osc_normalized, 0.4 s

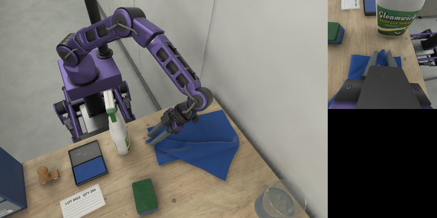R 526 147 31, -14 -65 -75, -98 21 0, 28. Camera 915 10 751, -54 26 -80, 43 90 0

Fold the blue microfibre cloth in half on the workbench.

[0.029, 0.020, 0.151, 0.000, 0.000, 0.028, 0.00]
